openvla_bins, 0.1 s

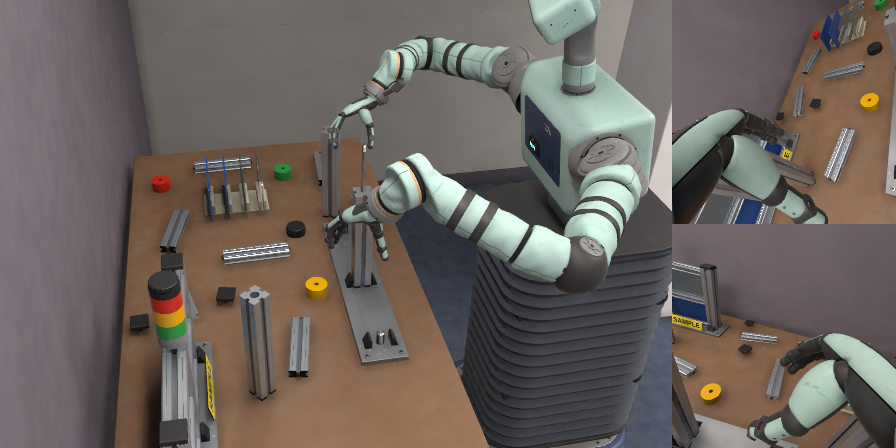R 39 -183 1739, -1 100 3, -100 -1 -2, 65, tips 13 0 104, 18 79 106, 4 78 105. L 40 43 1350, 1 81 59, 89 26 -37, 81, tips 13 10 103, 18 -89 104, 3 -90 105. Base. Camera 1142, 0 -81 -58

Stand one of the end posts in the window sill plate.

121 116 140 148 133 129 207 128 128 128 128 128 128 128 128 128 128 128 128 128 128 128 255 128 128 128 128 128 128 128 128 128 128 128 128
